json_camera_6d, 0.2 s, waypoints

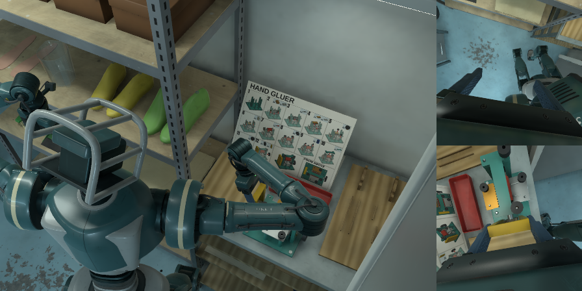R 133 162 1464, 32 71 63, -49 69 -53, 74. L -488 -19 1289, 2 62 78, 88 36 -31, 110. Base. Camera 1421, -2 -62 -79
{"right": {"position": [0.133, 0.162, 1.464], "rotation": [0.809, 0.137, -0.572, -0.491, 0.692, -0.529], "gripper": 0.074}, "left": {"position": [-0.488, -0.019, 1.289], "rotation": [0.468, -0.699, 0.541, 0.883, 0.355, -0.306], "gripper": 0.110}, "base": [0.000, 0.000, 0.000]}

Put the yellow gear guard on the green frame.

{"right": {"position": [0.133, 0.164, 1.467], "rotation": [0.809, 0.136, -0.572, -0.491, 0.692, -0.529], "gripper": 0.064}, "left": {"position": [-0.488, -0.019, 1.289], "rotation": [0.468, -0.699, 0.540, 0.883, 0.355, -0.306], "gripper": 0.110}, "base": [0.000, 0.000, 0.000]}
